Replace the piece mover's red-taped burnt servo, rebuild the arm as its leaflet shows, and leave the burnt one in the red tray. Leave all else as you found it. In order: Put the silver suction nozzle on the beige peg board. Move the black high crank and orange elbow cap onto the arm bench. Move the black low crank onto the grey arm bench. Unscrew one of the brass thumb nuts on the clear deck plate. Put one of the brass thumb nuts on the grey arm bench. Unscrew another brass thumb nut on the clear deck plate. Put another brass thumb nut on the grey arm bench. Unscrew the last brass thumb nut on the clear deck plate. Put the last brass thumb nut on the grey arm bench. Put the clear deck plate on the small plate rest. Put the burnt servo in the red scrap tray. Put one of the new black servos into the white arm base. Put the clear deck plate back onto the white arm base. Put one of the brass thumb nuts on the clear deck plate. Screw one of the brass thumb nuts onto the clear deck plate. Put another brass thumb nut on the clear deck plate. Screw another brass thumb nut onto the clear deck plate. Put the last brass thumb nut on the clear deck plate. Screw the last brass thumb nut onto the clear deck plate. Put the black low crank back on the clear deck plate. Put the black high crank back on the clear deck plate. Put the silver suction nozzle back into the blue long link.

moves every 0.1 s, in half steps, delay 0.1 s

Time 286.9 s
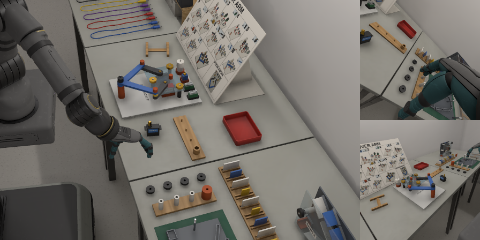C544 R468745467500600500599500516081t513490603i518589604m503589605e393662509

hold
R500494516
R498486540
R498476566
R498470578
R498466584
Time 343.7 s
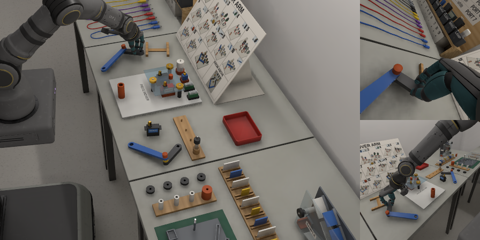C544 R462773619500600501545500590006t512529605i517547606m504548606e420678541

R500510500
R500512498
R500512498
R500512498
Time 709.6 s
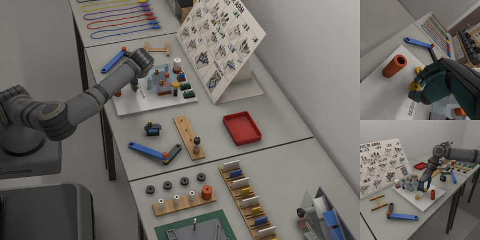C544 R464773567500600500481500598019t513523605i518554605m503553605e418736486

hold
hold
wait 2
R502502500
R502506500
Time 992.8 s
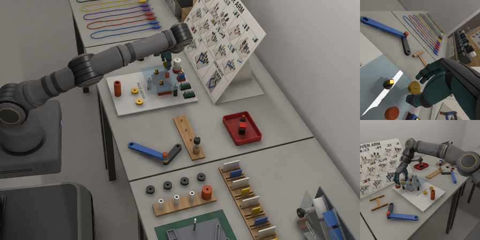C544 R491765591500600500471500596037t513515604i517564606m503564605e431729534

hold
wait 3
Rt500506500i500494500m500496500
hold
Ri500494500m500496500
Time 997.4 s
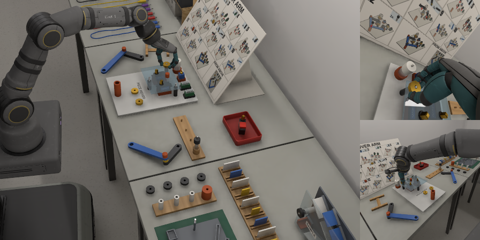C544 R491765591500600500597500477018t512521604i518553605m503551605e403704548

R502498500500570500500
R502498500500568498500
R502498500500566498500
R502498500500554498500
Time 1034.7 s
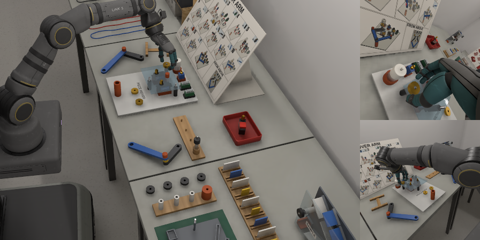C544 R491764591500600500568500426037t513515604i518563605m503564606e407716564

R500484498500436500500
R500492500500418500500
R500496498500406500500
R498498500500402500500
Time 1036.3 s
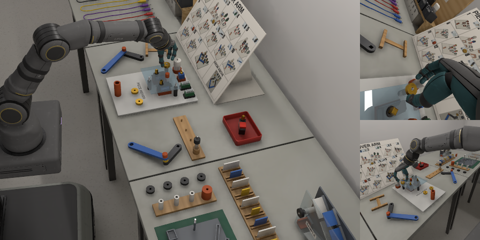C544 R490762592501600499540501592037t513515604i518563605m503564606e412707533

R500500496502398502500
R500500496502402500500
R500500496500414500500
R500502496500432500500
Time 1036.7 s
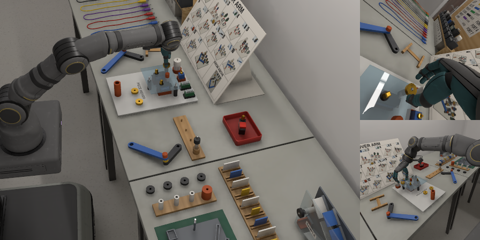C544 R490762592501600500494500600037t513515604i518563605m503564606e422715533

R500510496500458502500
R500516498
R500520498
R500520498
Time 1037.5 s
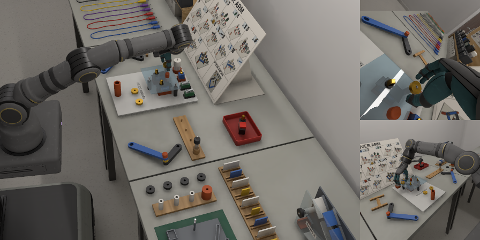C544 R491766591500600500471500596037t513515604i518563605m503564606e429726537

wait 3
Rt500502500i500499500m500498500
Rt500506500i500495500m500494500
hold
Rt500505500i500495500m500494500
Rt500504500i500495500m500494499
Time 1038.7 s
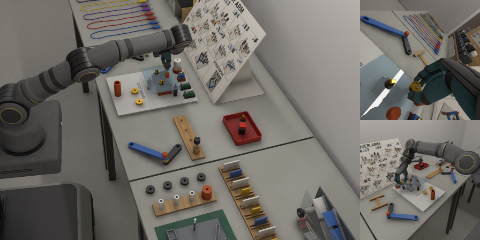C544 R491766591500600500471500596022t513520605i518555605m503554606e429726537

Rt501513497i499495498m500498498
Rt501518495i499493497m500496498
Rt501512497i499494498
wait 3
Rt500511497
R500498500500512500500
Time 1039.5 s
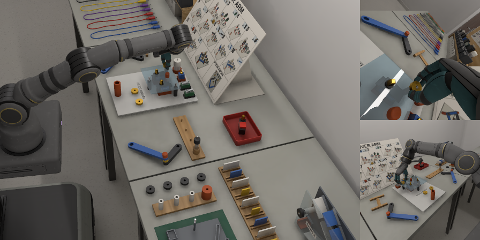C544 R491766591500600500471500596019t513523604i517554605m503554605e429726537

R500498500500528500500
R500498500500542500500i500493498
R500498500500550500500t500513497i500492498m501495499
R502498500500552500500t500511498i500494499m501496499
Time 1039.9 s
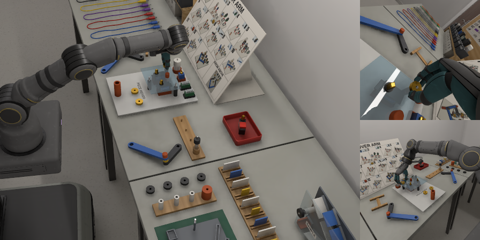C544 R490766591500600500484500599019t512523604i518554605m503554605e427722535

R502498500500554500500
R502498500500554498500t502512497
R500498500500554498500t502513496i499494498m500495498
R500498498500554498500t503515496
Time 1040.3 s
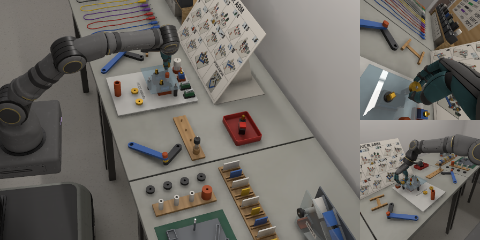C544 R490766592500600500516500599019t511522605i518553605m504554605e419712532

R500498500502554500500t503517495i499492497m500494497
R502498500502554500500t503513496i499495498m500495498
R502498500500554500500t503511497
R502498500500554500500t504511497
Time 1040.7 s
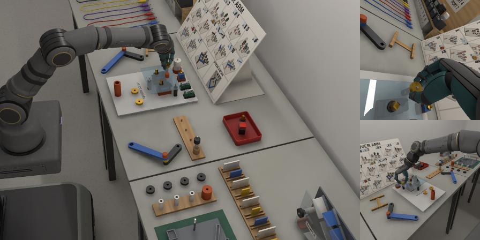C544 R490766592500600500540500592019t511522604i518553605m504554605e414708532

R502498500500554500500t504513497
R502498500500554500500t505515496i499494498
R502498498500552500500t505517495i499493498m500494498
R502498498500552500500
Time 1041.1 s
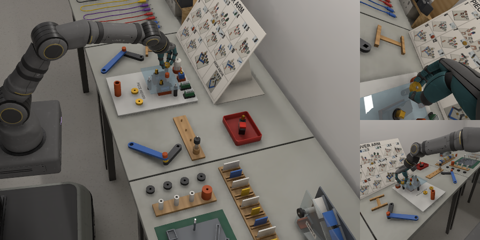C544 R491766592500600500564500577019t511522604i518553605m504554605e408704535

R502498500500552500500
R502498500500546498500i500492498
R502498500500538498500
R502498500500528498500
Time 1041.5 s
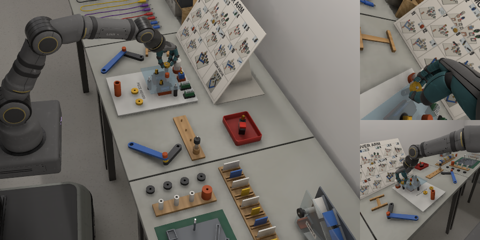C544 R491766592500600500581500558018t511523604i518553605m503554605e404702538

R502498500500522500500
R502498500500518500500
R502498500500518500500t507516496
R502498500500518500500
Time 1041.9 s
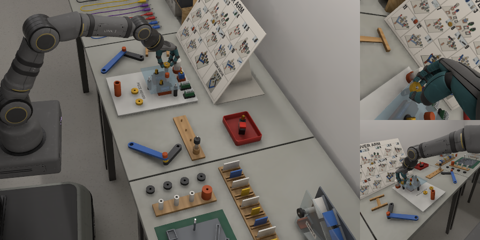C544 R491766592500600500588500548018t510523604i519552605m503554605e402701540

R502498498500518500500
R502498498500518500500t508517495
R502498498500518500500
R502498500500518500500
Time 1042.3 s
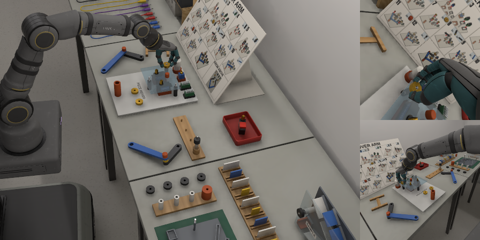C544 R491766592501600500592499539018t511522604i519552605m503554605e401701542

R502498500500518500500
R502500500500518500500
R502498498500518500500
R502498498500520500500
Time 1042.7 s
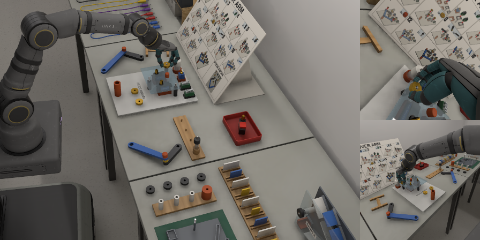C544 R491766592501600501595499531018t512522604i519552605m503554605e400701543

R502498498500520502500
R502498498500520500500
R502498498500518500500
R502498498500518500500
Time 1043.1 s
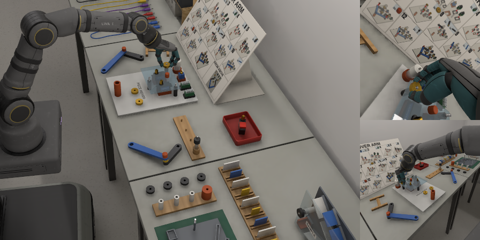C544 R491765592500600501598499521018t512522604i519552605m503554605e399701545

R502498498500518500500t508517495
R502498498500518500500
R502498498498518500500
R502498500498518500500
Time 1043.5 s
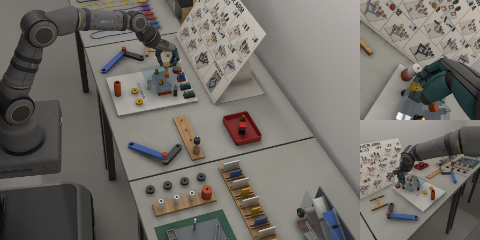C544 R491765592501600501599499511018t512522604i519552605m503554605e399702547

R502498500500520500500
R502500500500520500500
R502500498500520500500
R502500498500518500500
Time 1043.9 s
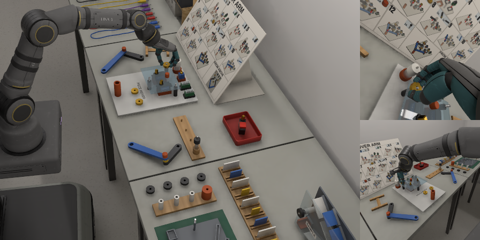C544 R491765592501600500600499503016t517524604i519552605m503554605e399702548

R502498496500518502500t500514496i498494498m500493497
R502498496500518502500
R502500494500520502500
R502500494500526500500
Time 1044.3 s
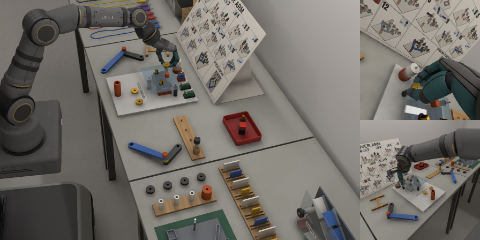C544 R491765593500600501600500493016t517525604i518551605m503554605e399703550

R502500494500536500500
R502500494500538500500t500514496
R502500494498534500500
R500498492498528500500t497511496m501492496
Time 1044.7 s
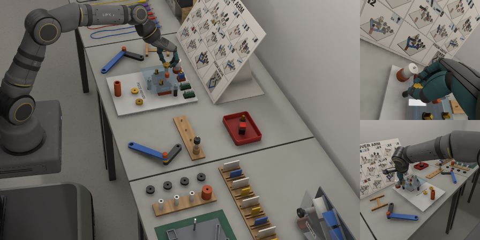C544 R492766593500600501597500475013t518527604i517550604m503554605e400705554

R500498492498522500500
R498498492500520500500
R498498490500520502500
R498498492500526502500t496511496i500496498m500492497
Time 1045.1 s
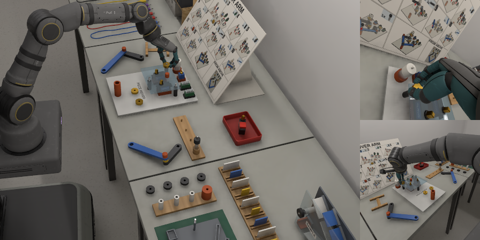C544 R492766593501600501594499466013t517527604i517550604m504554605e401707556

R498498492498538502500
R498498492498546500500
R498498490498552500500
R498498490500554500500
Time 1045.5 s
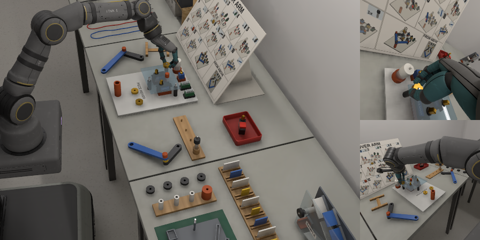C544 R492766593501600501586500449014t515526604i518549604m504555605e402709559

R498500490500556502500i500498499
R496500492500546502500
hold
hold
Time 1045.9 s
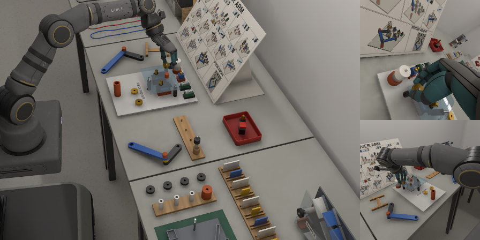C544 R492766592501600501570500428015t512525604i518549603m504556605e406715564

hold
Ri499499500m500489495
hold
R500498498500500500500
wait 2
Rt503513496m501489496
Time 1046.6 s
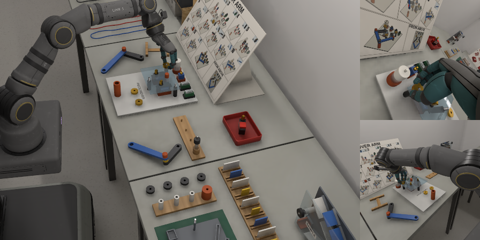C544 R492765592501600500567500426015t511525604i518549604m503556605e407717565

hold
R500498498500500500500
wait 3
Rt502508498m500493497
Rt500501500i500499500m500499500
Rt500499500i500501500m500501500
Rt500499500i500502500m500501500
Rt500498500i500503500m500502500
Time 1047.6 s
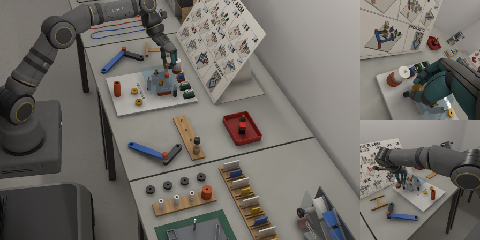C544 R492765593501600500568499426017t511524604i518549604m503557606e407717565

Rt500498500i500503500m500502500
Rt501492500i500511501m500507500
Rt501493500i500513501m500505499
Ri500510501
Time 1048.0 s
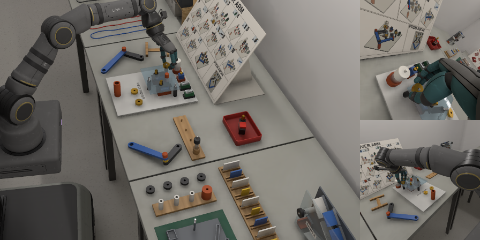C544 R492765592501600500567499426024t511521604i518554604m503560606e407717565

Rm500501500
R498496496
R496490494500500502500
R494482492500496502500
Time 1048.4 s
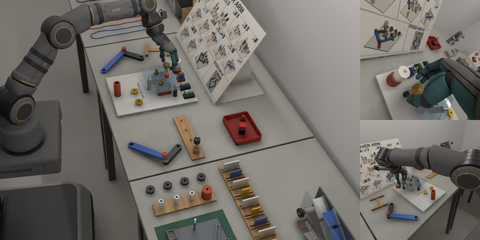C544 R492765592501600500567499426036t512515604i518563605m503564605e407717565

R496480492500480502500t501500501
R498482494500460502500
R500488496500434500500
R500492498500416500500
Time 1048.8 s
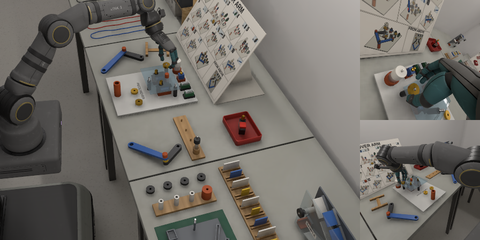C544 R491763592500600500573500431036t512515605i518563605m503564605e405714563

R498496498500406500500
R498498498500402500500
R498498498500400498500
R498498500502400498500
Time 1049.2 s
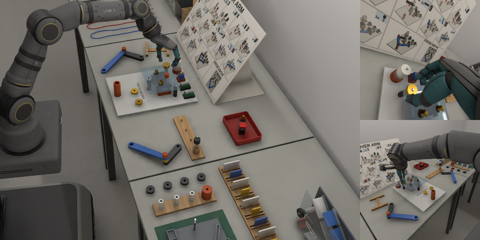C544 R491762591499600500596500471036t513515605i518563605m503564605e400706554

R498498500502400498500
R500498500502400500500
R500498498500400500500
R502498498500404500500
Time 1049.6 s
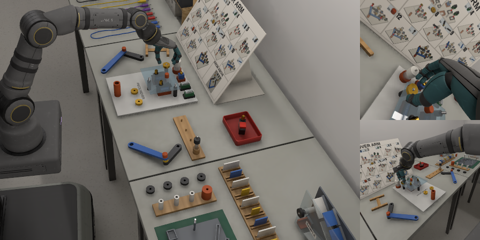C544 R491762592500600500597500523036t513515605i518563605m503564605e399701545

R502498498502416500500
R502500498502436500500
R502506498502460500500
R502514498
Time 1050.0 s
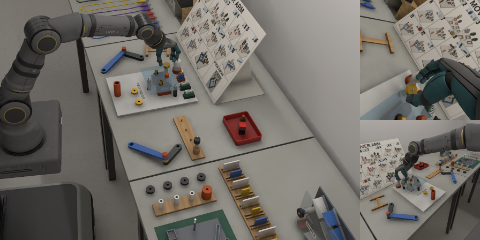C544 R491762592500600499577500564036t513515605i518563605m503564605e404702538

R500518498
R500518498
R500512498
hold
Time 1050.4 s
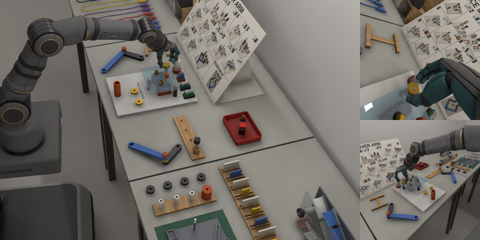C544 R491764591500600500571500571036t513515605i518563605m503563605e405703537

hold
hold
Rm500503501
hold
Rm500504501
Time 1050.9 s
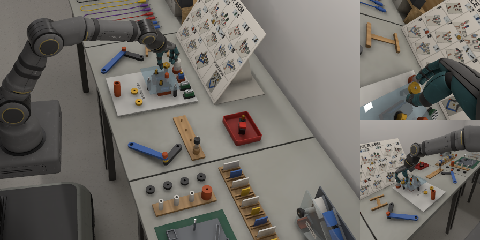C544 R491765591501600500571499571035t513515605i518563605m504561605e405703537

Rt500502500m500501501
R502506500t500506499i500498500m500499500
Rt501512498i500494500m500497500
Rt501517496i499490499m500495499
Rt500498500i500499500m500502501
hold
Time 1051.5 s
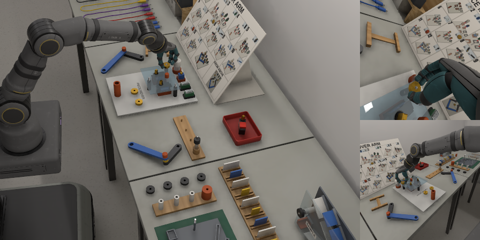C544 R491765591501600500571500571023t513522604i517557605m504557604e406703537

Rt499495501
Rm500504501
Rt500499500
Rt500501500
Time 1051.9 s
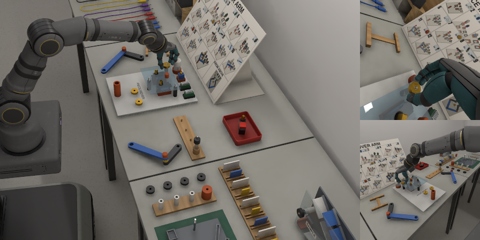C544 R491765591501600500571499571030t512517605i518560605m504558605e406703537

Rm499505502
Rt500506500i500496500m500497501
Rt500506500
Rt500506500m500495500
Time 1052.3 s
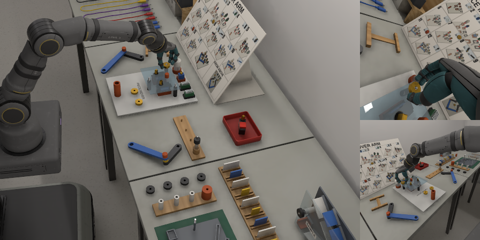C544 R491765591501600500571499571027t513519605i518559605m504558605e405703537

Rt500501500i500496501m500495500
Ri500496500m500495500
Ri500496500m500495500
Ri500494500m500501500
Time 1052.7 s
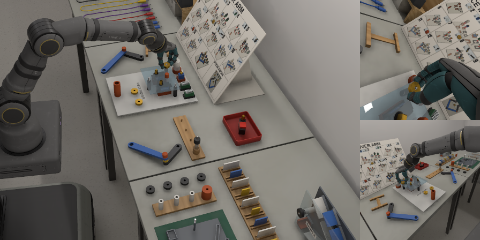C544 R491765592501600500571499571022t513519605i518554605m504552606e406703537

Rt500504499i500499500m500499500
Rt501513497i500495498m500497498
Rt502522494i499490496m500493498
Rt503527491i499485494m500491497
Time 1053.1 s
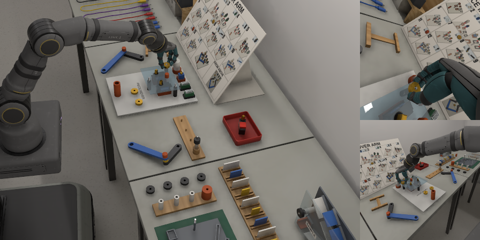C544 R491765592501600500571499571020t513520605i518553605m504552605e406703537

Rm500492497
Rt503526491i499485494m501491496
Rm501491496
R502502498500504502500
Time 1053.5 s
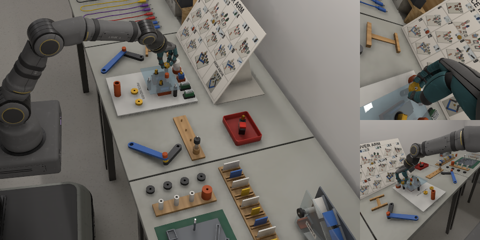C544 R491765592501600500571499571018t512521605i518552605m503551605e406703537

R502502498500512502500
R502502498500522502500
R502502498500528500500
R502502498500530500500
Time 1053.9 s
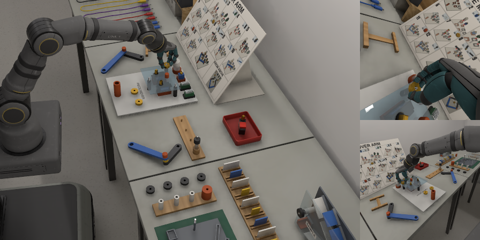C544 R491765592500600500575500566018t512521605i518552605m504551605e405702537

R502502498500530500500
R500502498500530500500
R500502498500530500500
R500502498500530500500
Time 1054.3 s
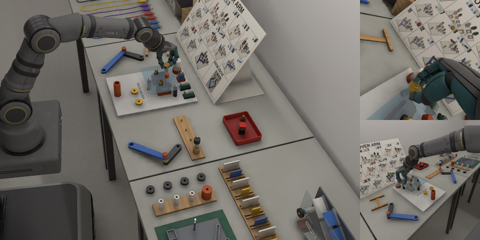C544 R491766592500600500584499554018t509521605i518552605m504552605e403702540

R502502498500530502500t508526491
R502502498500530500500
R502502498500530500500
R502502498500530500500t511526491
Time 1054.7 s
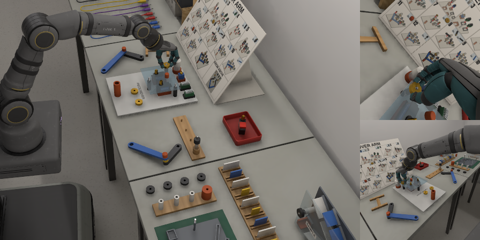C544 R491766592500600500591500541018t508522604i518551605m504552605e401701542

R502502498500532500500
R502502498500528500500
R500500498500522500500
R500500498500516500500t513526490m500489495
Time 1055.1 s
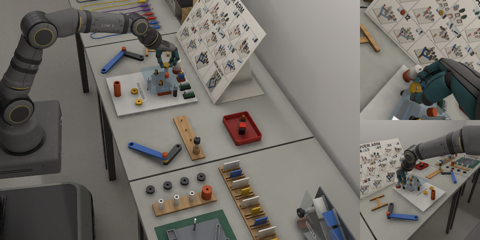C544 R491766592500600500596499527018t508522604i518551605m504552605e400701545

R502500498500514500500
R502502498500512500500
R502500498500512500500
R502500498500512500500
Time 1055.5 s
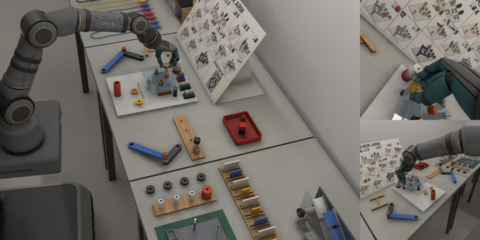C544 R491766591501600500598499520018t509521604i518551605m504552605e399702546

R500500498500512500500
R500500498500510500500t513527491
R500500498500510500500
R500500498500510500500
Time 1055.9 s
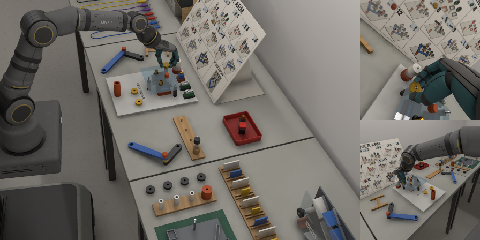C544 R491766592501600500599499515018t513522605i518551605m504552605e399702547

R502502496500512500500
R500500496500514502500t501523491
R498500494500520502500t492516493m500491496
R496498494500524502500t491507497i499488495m500491497
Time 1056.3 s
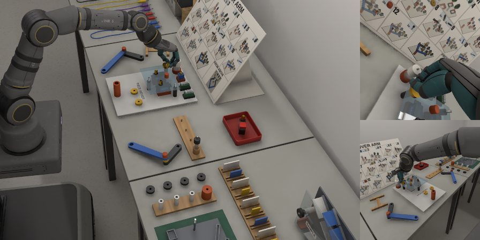C544 R492766592500600500600500509000t525541598i518547603m503549604e399702548

R496498492500528500500i499489496
R498498492500530500500
R496500492500530500500t493506498i500488496m501491497
R496500494500530500500m501491497
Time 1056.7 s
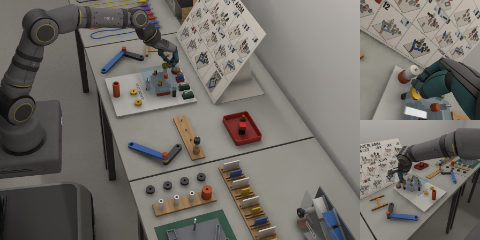C544 R492766592500600501600500495000t522542599i517545603m503548605e399703550

R496500494498530500500t494507497i500489495m501490496
R496500494498530500500t494508496i499489495
R496500494498530502500t494509496i499489495m501489496
R496500494500530502500
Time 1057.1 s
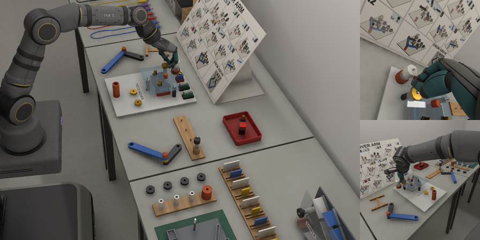C544 R492766592501600500598499480000t521542599i516543603m503548605e399704553

R496500494500530502500
R496500494500530500500t495510495i500489495m500489495
R496500494500530500500
R494502494500530500500i500489495
